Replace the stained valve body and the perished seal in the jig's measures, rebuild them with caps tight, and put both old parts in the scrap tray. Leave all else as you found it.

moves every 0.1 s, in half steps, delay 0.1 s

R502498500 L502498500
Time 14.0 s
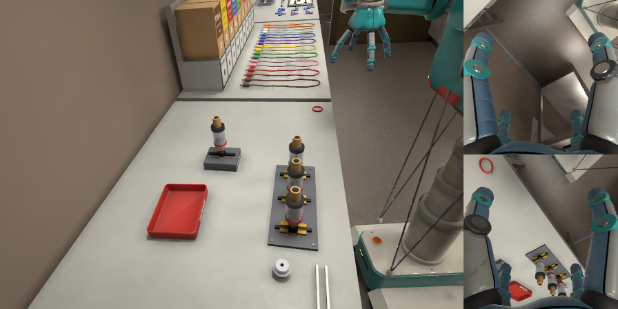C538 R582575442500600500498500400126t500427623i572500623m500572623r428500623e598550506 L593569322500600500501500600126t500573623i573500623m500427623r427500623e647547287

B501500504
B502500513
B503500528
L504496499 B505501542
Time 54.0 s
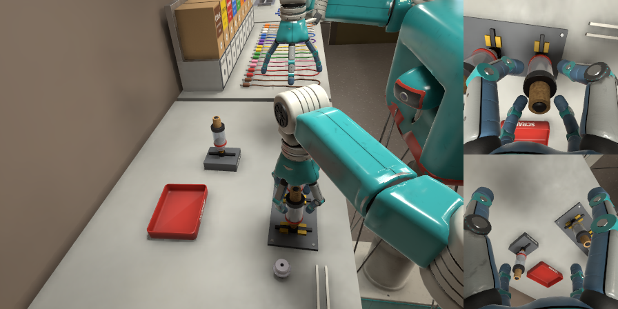C538 R533575433500600500483500401126t500427623i572500623m500572623r428500623e559550494 L523610350500600500562500422056t500535623i534500623m500465623r466500623e553562284

hold
Lt500496500i497500500m500504500r505500500
Lt500488500i489500500m500512500r512500500
Lt500488500i489500500m500512500r512500500
Lt500489500i489500500m500511500r511500500
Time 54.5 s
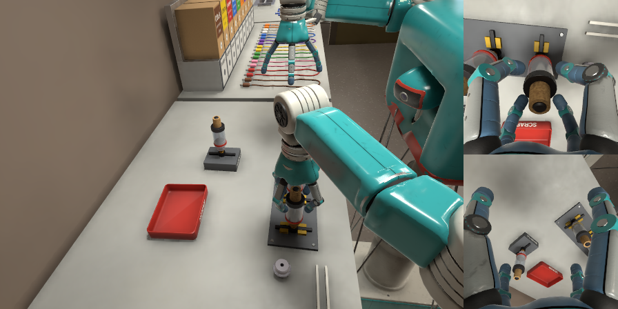C538 R533575433500600500483500401126t500427623i572500623m500572623r428500623e559550494 L523610350500600500562500422042t500527623i529500623m500472623r472500624e553562284

Lt500495500i496500500m500506500r506500500
Lt500494497i492500497m500510496r510500496
Lt500481489i473500485m500529483r529500483
Lt500471481i461500472m500541469r541500469
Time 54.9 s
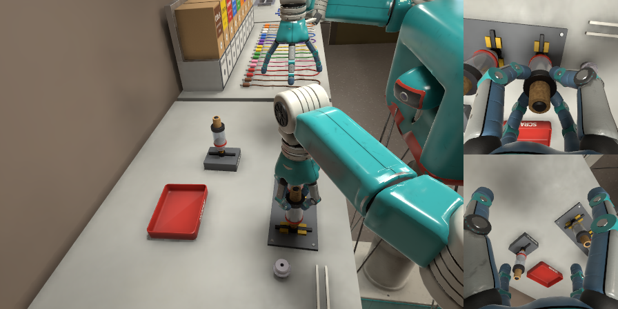C538 R533575433500600500483500401126t500427623i572500623m500572623r428500623e559550494 L523610350500600500562500422033t500522623i524500623m500476623r477500623e553562284

Lt500468478i458500467m500543465r542500465
L502496500t500468477i458500466m500544463r543500463
hold
Li458500465
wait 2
L502492500
L502490500500498500500
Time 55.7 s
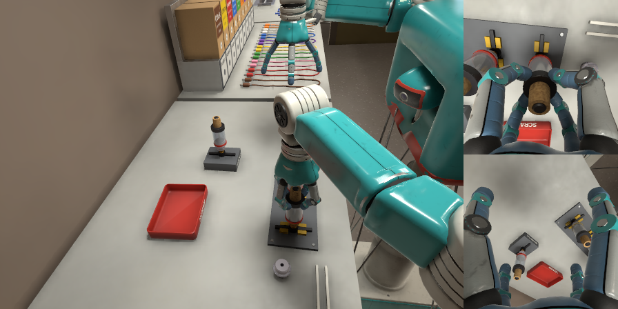C538 R533575433500600500483500401126t500427623i572500623m500572623r428500623e559550494 L523610350500600500562500422031t500521622i523500622m500477623r478500623e553562284

L502492500500490500500
L502494500500480500500
L502496500500468500500
L502496500500456500500
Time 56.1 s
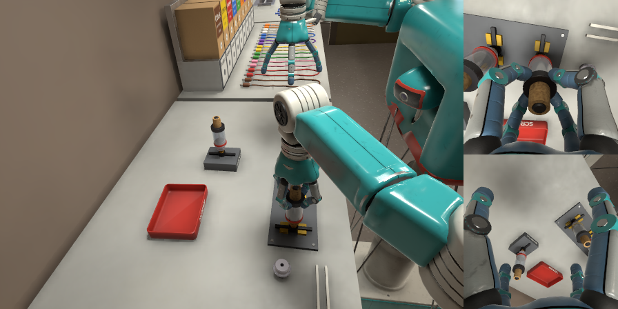C538 R533575433500600500483500401126t500427623i572500623m500572623r428500623e559550494 L523609350500600500570500429031t500521622i523500622m500477623r478500623e553562284

L504496501500442500500
L504496501500432500500
L502496500500420500500
L500496500500410500500e500492498
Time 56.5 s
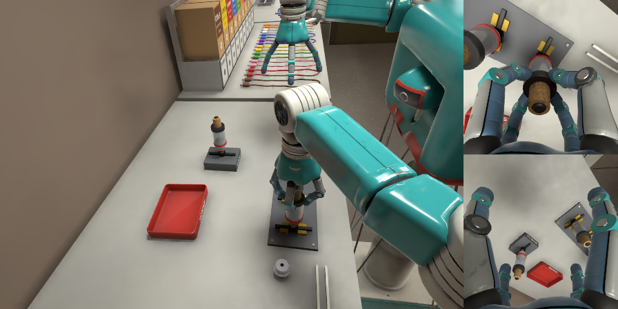C538 R533575433500600500483500401126t500427623i572500623m500572623r428500623e559550494 L523609350500600500594500467031t500521622i523500622m500477623r478500623e553562284

L500496500500404500500
L502496498500402500500
L502494498500404500500
L502496498500404500500
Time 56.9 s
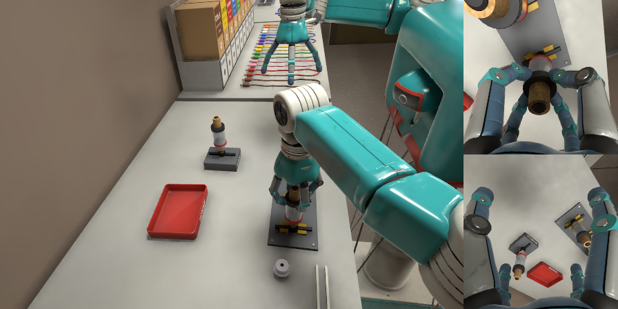C538 R533575433500600500483500401126t500427623i572500623m500572623r428500623e559551494 L523610350500600500593500536031t500521622i523500622m500477623r478500623e553561284

L502496500500404500500
L502496500500404500500t500473483i463500473m500540470r539500471
L502494498500404500500t500477487i467500480m500535477r534500478
L502494498500406502500
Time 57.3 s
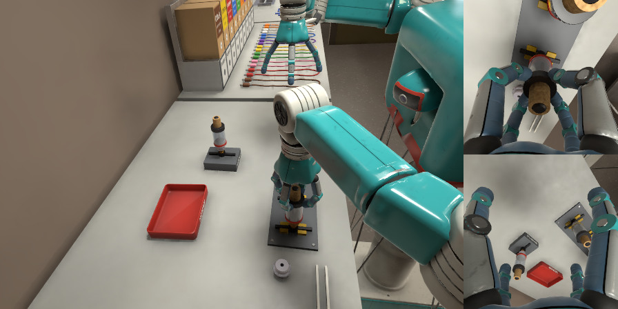C538 R533575433500600500483500401126t500427623i572500623m500572623r428500623e559551494 L523610350500600500547500588031t500521622i523500622m500477623r478500623e553561284

L502496500500414502500
L502496500500424500500
L502496500500436500500
L502496500500448500500
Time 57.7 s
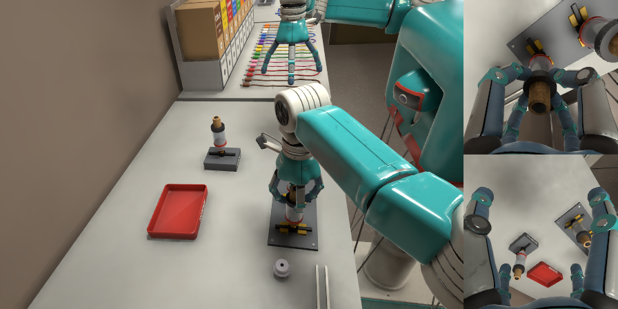C538 R533575433500600500483500401126t500427623i572500623m500572623r428500623e559551494 L523610350500600500488500599032t500522622i523500622m500477623r478500623e553561284

L502496500500462500500
L504496499500474500500
L504496499500486500500
hold
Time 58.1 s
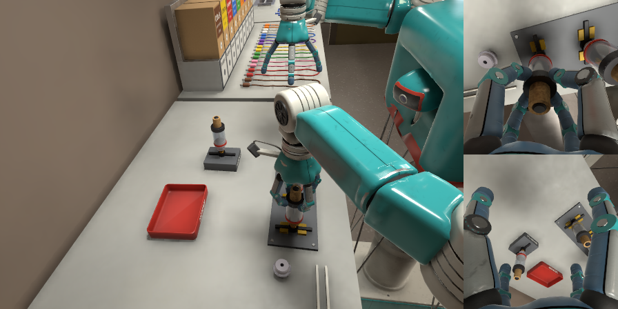C538 R533575433500600500483500401126t500427623i572500623m500572623r428500623e559551494 L523610350500600500463500593032t500522622i523500622m500477623r478500623e554561284

hold
L502496500500490500500e500492500
L500496500500478500500
L500494500500466500500
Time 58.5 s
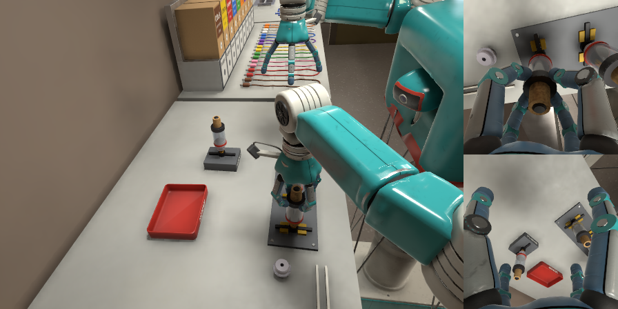C538 R533575433500600500483500401126t500427623i572500623m500572623r428500623e559550494 L523610350500600500458500591032t500522622i523500622m500477623r478500623e554560284

L502496500500456500500
L502496500500444500500
L504496499500432500500
L504496499500418500500
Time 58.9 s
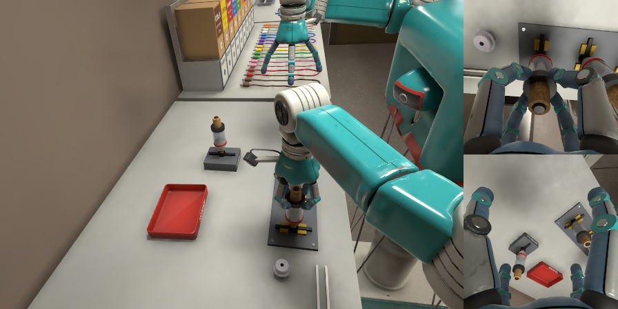C538 R533575433500600500483500401126t500427623i572500623m500572623r428500623e559550494 L523610350500600500429500570032t500522622i523500622m500477623r478500623e554560284

L502496500500410500500
L500496500500406500500
L500496500500404500500
L502496500500404500500
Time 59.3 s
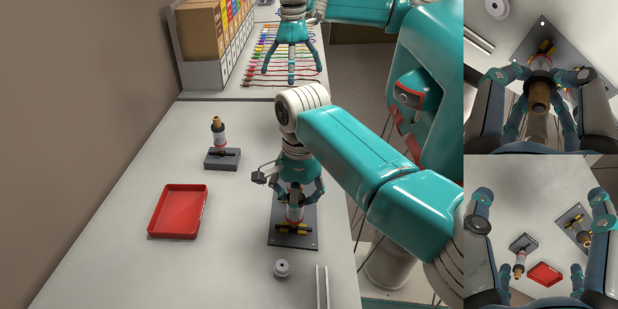C538 R533575433500600500483500401126t500427623i572500623m500572623r428500623e559550494 L523610350500600500401500511032t500522622i523500622m500477623r478500623e554560284

L502496500500404500500
L502496500500404500500e498492502
L502494498500404500500
L502494498500404500500
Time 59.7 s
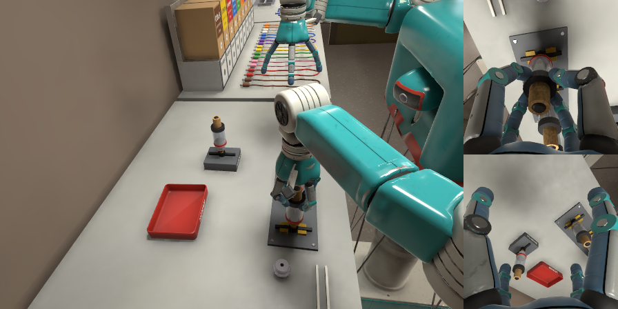C538 R533575433500600500483500401126t500427623i572500623m500572623r428500623e559550494 L523610350500600500418500443032t500522622i523500622m500477623r478500623e554558284

L502496498500404498500t500475485i465499476m500537474r536499475
L502496500500414498500i465499476r536499475
L502496500500424500500i465499476r536499475
L502496500500438500500i465499476r536499475
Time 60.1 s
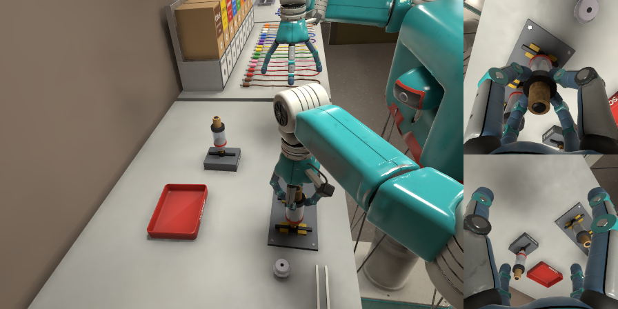C538 R533575433500600500483500401126t500427623i572500623m500572623r428500623e559550494 L523609350500600500470500404031t500522622i523500622m500477623r478500623e554559284

L500494500500448500500
L500496500500460500500
L502496500500472500500
L502496500500486500500
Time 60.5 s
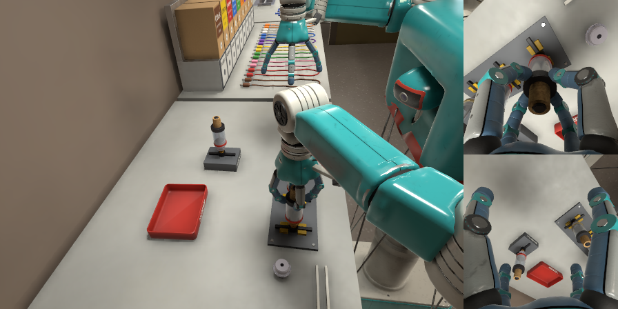C538 R533575433500600500483500401126t500427623i572500623m500572623r428500623e559550494 L522609350500600500506500400031t500522622i523500622m500477623r478500623e554558284

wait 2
Lt500481490i472499484m500530483r529499483
Lt500493497i489500496m500511496r511500496
Lt500501500i501500500m500499500r499500500
Lt500502500i502500500m500498500r498500500
Lt500503500i503500500m500497500r498500500
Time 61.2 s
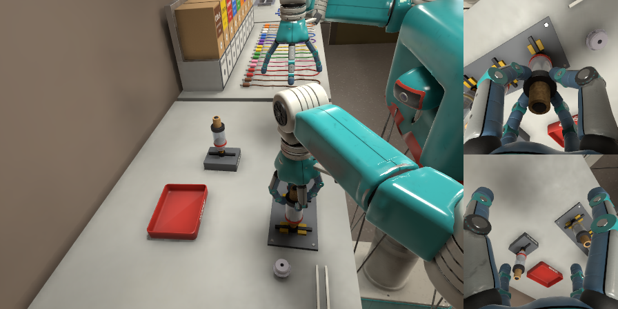C538 R533575433500600500483500401126t500427623i572500623m500572623r428500623e559550494 L522609350500600500509500400035t500524623i525500623m500475624r476500624e553558284

Lt500503500i503500500m500497500r497500500
Lt500509500i509500500m500491499r490500499
Li507500500
Lt500506500i506500500m500494500r493500500
